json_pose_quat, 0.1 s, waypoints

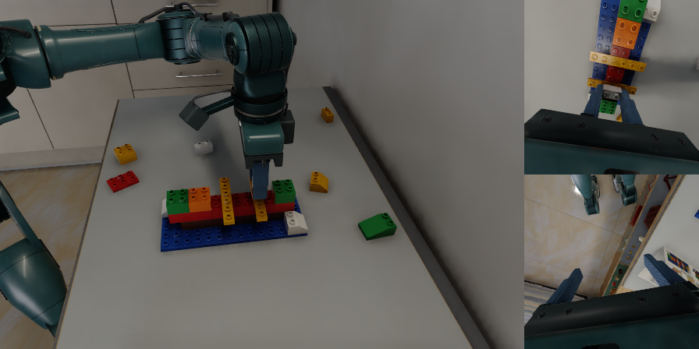R 351 -34 285, 0 0 -100, 0 100 0, 110. L 392 461 90, 0 0 -100, -82 58 0, 30. Base. Camera 691 183 463, -54 52 -66, 68 73 2
{"right": {"position": [0.351, -0.034, 0.285], "rotation": [0.000, 0.000, 1.000, 0.000], "gripper": 0.110}, "left": {"position": [0.392, 0.461, 0.090], "rotation": [0.001, -0.461, 0.888, 0.000], "gripper": 0.030}, "base": [0.000, 0.000, 0.000]}

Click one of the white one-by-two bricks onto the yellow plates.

{"left": {"position": [0.392, 0.461, 0.088], "rotation": [0.000, -0.462, 0.887, -0.001], "gripper": 0.021}}
